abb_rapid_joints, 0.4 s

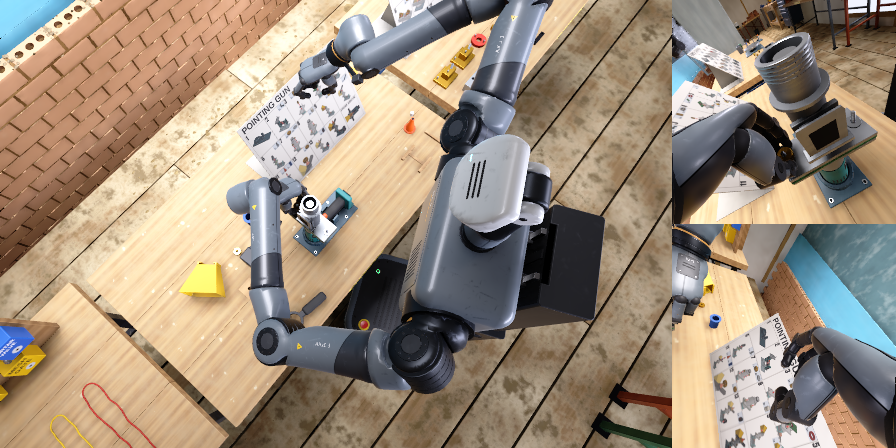R joints 40 121 -60 135 89 -23 17, 470 -370 334, 0 0 -100, 94 34 1, 16, tips 17 24 108, 26 68 109, 6 44 75, -13 40 66. L joints 59 23 -66 86 96 -71 -49, 449 -96 185, -15 8 -99, 42 91 0, 16, tips 18 -31 123, 25 -64 124, 6 -63 124, -13 -40 64. Torso joints 749. Base. Camera 229 252 1302, 8 -28 -96, -96 -28 0
T_ROB_R: MoveAbsJ [39.9,121.3,-60.1,134.5,88.7,-23.2,17.1], vmax, fine, tool0;
T_ROB_R: g_MoveTo 15.7;
T_ROB_R: Set_thumb [17.2,23.6,108.0];
T_ROB_R: Set_index [25.9,68.0,109.1];
T_ROB_R: Set_middle [5.6,43.6,74.7];
T_ROB_R: Set_ring [-13.1,40.4,66.4];
T_ROB_L: MoveAbsJ [58.7,23.4,-66.0,85.6,96.4,-70.5,-49.0], vmax, fine, tool0;
T_ROB_L: g_MoveTo 15.9;
T_ROB_L: Set_thumb [18.0,-31.5,122.8];
T_ROB_L: Set_index [25.1,-64.4,124.1];
T_ROB_L: Set_middle [5.6,-63.3,123.9];
T_ROB_L: Set_ring [-13.2,-40.5,63.6];
Set_torso [748.7];
Set_base [0.0,0.0,0.0];

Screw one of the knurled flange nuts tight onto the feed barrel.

T_ROB_R: MoveAbsJ [40.0,121.4,-60.1,134.7,88.6,-23.2,17.3], vmax, fine, tool0;
T_ROB_R: g_MoveTo 15.5;
T_ROB_R: Set_thumb [17.2,23.3,108.1];
T_ROB_R: Set_index [26.1,67.7,109.3];
T_ROB_R: Set_middle [5.6,43.6,74.8];
T_ROB_R: Set_ring [-13.3,40.0,65.9];
T_ROB_L: MoveAbsJ [68.0,7.0,-67.7,62.0,102.1,-94.9,-87.5], vmax, fine, tool0;
T_ROB_L: g_MoveTo 1.1;
T_ROB_L: Set_thumb [17.9,-35.6,122.0];
T_ROB_L: Set_index [25.1,-61.5,123.4];
T_ROB_L: Set_middle [5.6,-60.7,123.4];
T_ROB_L: Set_ring [-13.2,-40.5,61.4];
